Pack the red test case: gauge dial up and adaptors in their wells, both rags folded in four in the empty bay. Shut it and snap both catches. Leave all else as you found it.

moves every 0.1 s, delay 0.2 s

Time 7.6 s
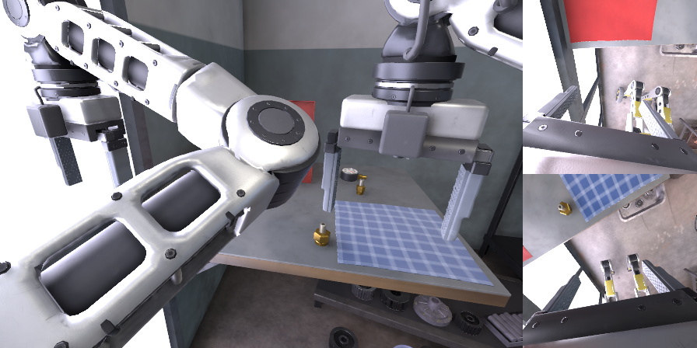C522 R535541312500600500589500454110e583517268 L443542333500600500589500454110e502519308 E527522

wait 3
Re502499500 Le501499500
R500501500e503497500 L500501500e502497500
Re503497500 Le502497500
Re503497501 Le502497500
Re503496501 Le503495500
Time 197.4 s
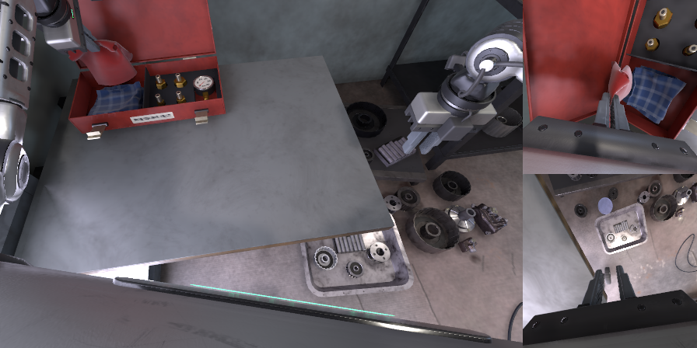C560 R579608325500600501600500498023e618529269 L406591387492586551516552416004e411571292 E508560

L500505504
L500509508
L501510508
L500510505499500500500
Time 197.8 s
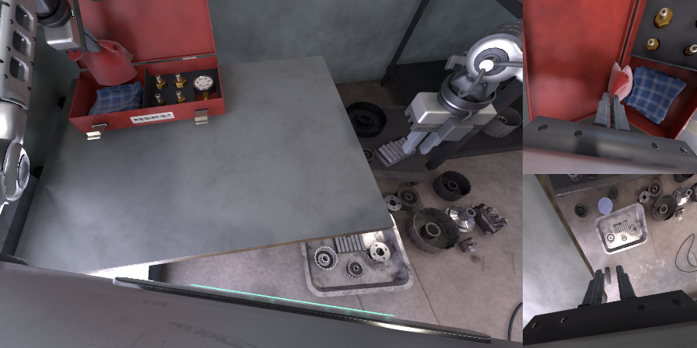C560 R579608325500600501600500498023e618529269 L406592388492586551516552416004e411571292 E508560

L500510501
L500510498498500500500
L501511495497500499500
L501511492496500499500
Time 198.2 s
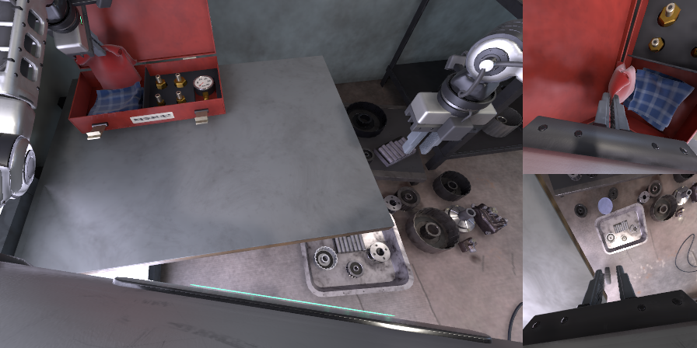C560 R579608325500600501600500498023e618529269 L406597390492586550516551415004e413571294 E508560

L502514488494500499500
L502516485493501499500e502506495
L502518483493501499500
L502517483494500499500
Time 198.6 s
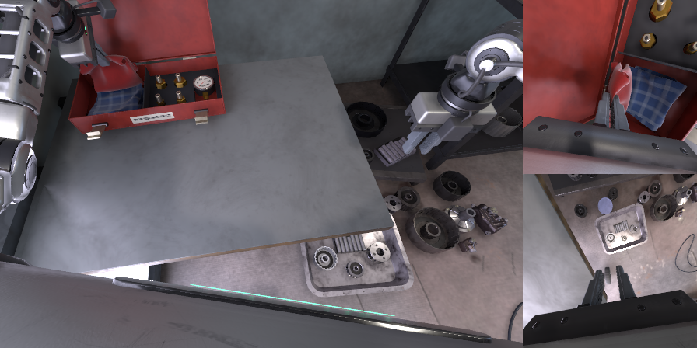C560 R579608325500600501600500498023e618529269 L406602387493589545517545412004e413572293 E508560

L501510489496500500500
L500503497498500500500
L500500500
hold
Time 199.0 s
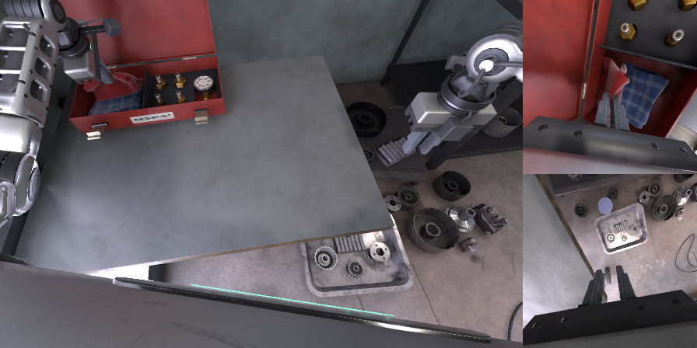C560 R579608325500600501600500498023e618529269 L407609380494593537517538409004e413575290 E508560

hold
L501508492497501500500
L501516484495501499500
L501517481494501499500
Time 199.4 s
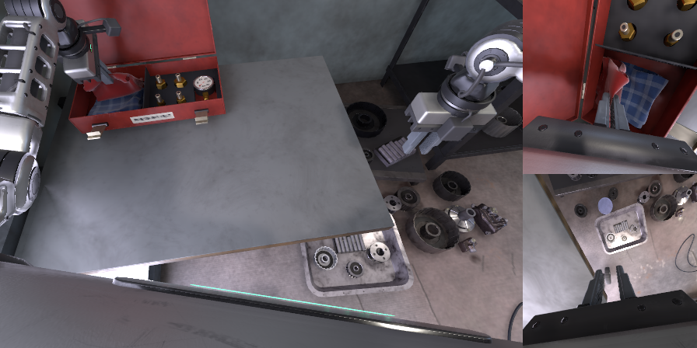C560 R579608325500600501600500498023e618529269 L407609380495593536517537408004e413575290 E508560

L501515481493500499500
L501512483492500499500
L501509486491500499500
L501507490490500498500
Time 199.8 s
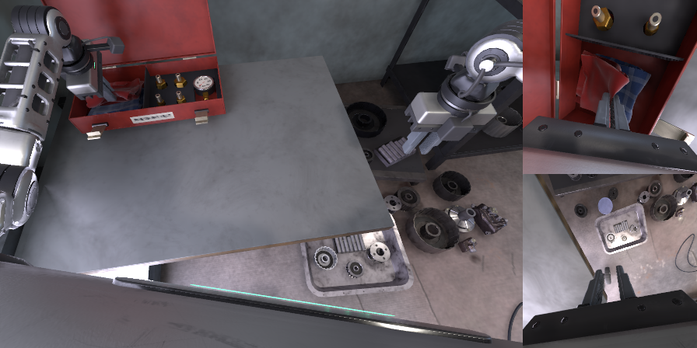C560 R579608325500600501600500498023e618529269 L408616371496596527517527405004e412578286 E508560

L502504493489500498500
L501502495489500499500
L501501498491500499500
L501500499495500499500
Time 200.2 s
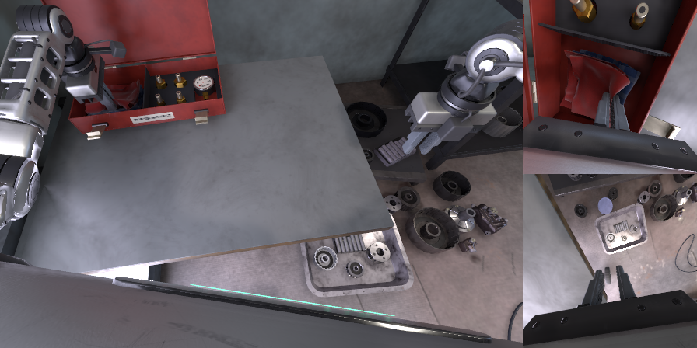C560 R579608325500600501600500498023e618529269 L408619367498599512517512402004e413576289 E508560

L500500500
hold
hold
hold
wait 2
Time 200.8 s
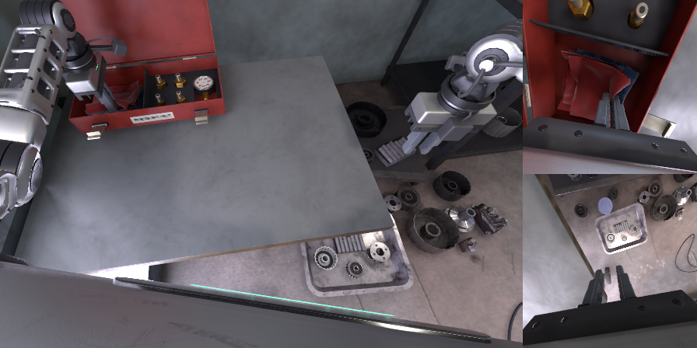C560 R579608325500600501600500498023e618529269 L408619367499600506517506402004e414573293 E508560

hold
L500500500500500500540
L500500500500500500540
L500500500500500500527
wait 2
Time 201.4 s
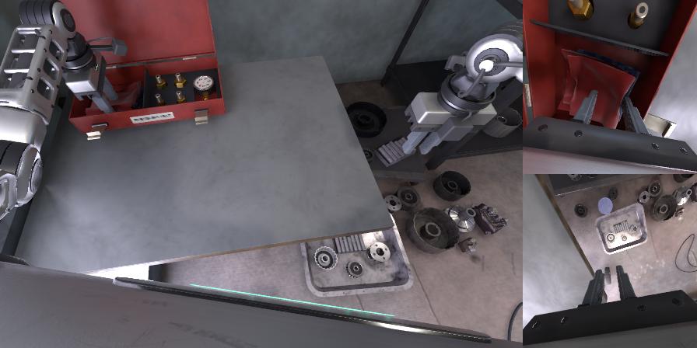C560 R579608325500600501600500498023e618529269 L408619367499600506517506402052e414573292 E508560

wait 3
L500501500496500499500
L500503500492500499500
L500503502491500499500
L500502503493500499500
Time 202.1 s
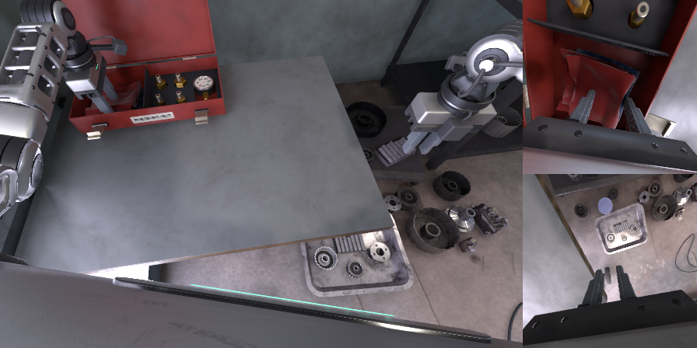C560 R579608325500600501600500498023e618529269 L408619367500600502517502402052e414572294 E508560

L499501504
L499500504499500500500
L499500506
L499500507
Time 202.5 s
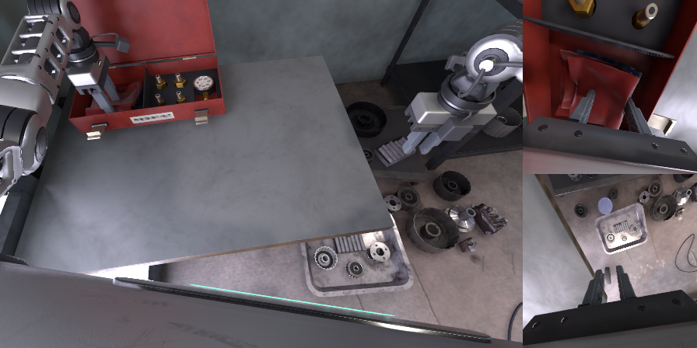C560 R579608325500600501600500498023e618529269 L408620368501600493517493402052e418566300 E508560

hold
hold
hold
L500498499501500500500
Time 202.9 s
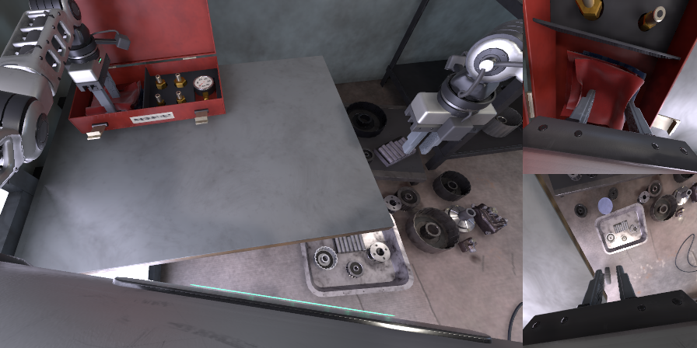C560 R579608325500600501600500498023e618529269 L408620370501600493517493402052e419563303 E508560

L500496498502500500500
L500496497502500501500
L500495497503500501500
L500489499505500501500
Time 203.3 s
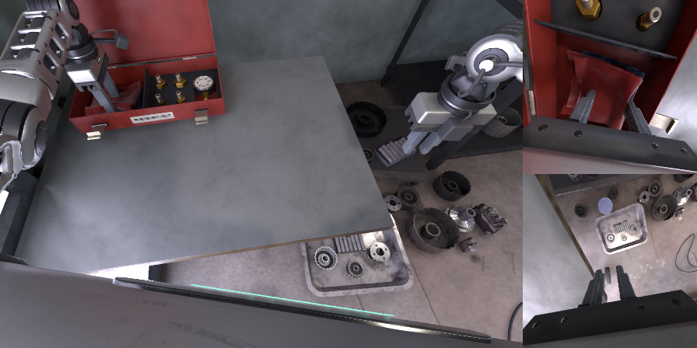C560 R579608325500600501600500498023e618529269 L408619370501600495517495402052e418565302 E508560

L500483500507500501500
L501480500509500501500
L502479500510500501500
L504473504511500501500
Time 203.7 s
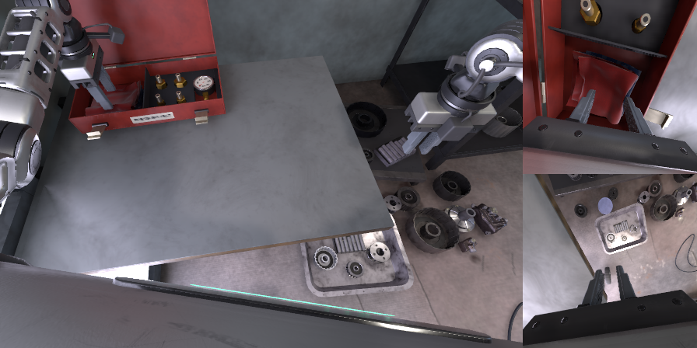C560 R579608325500600501600500498023e618529269 L408613369499600504517504402052e415569297 E508560

L506466508513499502500
L509464509514499502500
L511465510514500502500
L512467514511500502500
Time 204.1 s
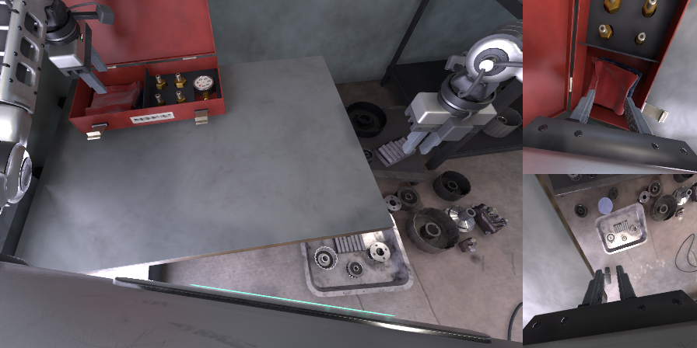C560 R579608325500600501600500498023e618529269 L410600371496597523518523404052e411572292 E508560

L513469517508500501500
L514470519507500501500e511491515
L514471519507500501500e512491515
L514471520508500501500
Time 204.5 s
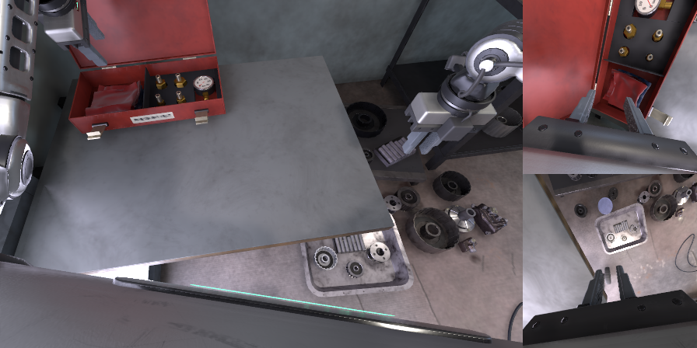C560 R579608325500600501600500498023e618529269 L416585378494592538517539409052e412571294 E508560

L513472520507500501500
L511476521505500501500
L510481523
L508482523502500500500
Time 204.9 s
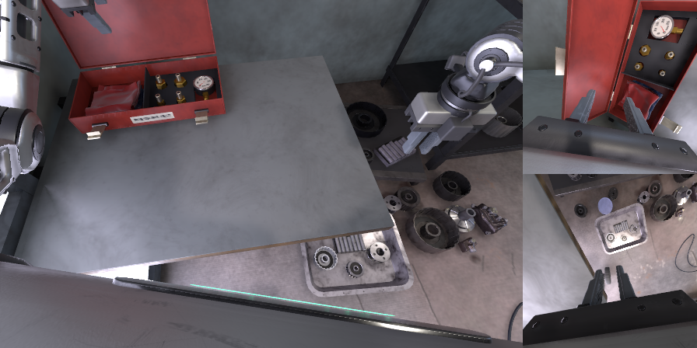C560 R579608325500600501600500498023e618529269 L422573387493588548516548414052e417566300 E508560

L508482522
L507483522502500500500
L507484521
L505490513501500501500
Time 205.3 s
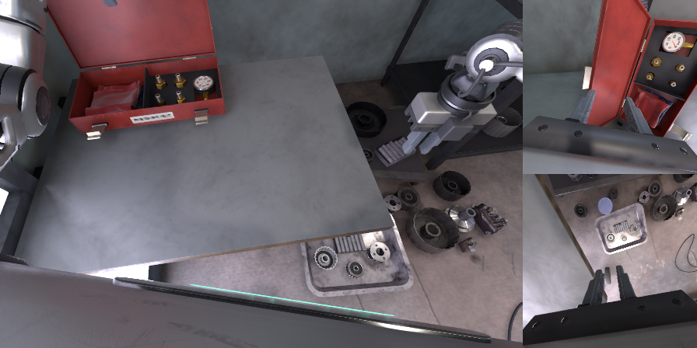C560 R579608325500600501600500498023e618529269 L425565397493587550516550415052e422557308 E508560

hold
hold
hold
hold
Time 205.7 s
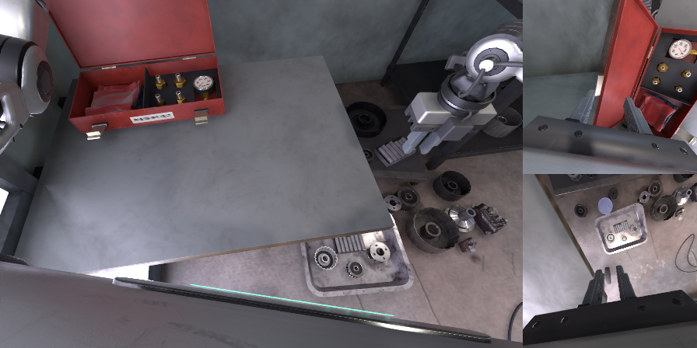C560 R579608325500600501600500498023e618529269 L427561401492586551516551416052e426550312 E508560

L499504507501500500482
L498507514
L498507517500501499500
L498507516
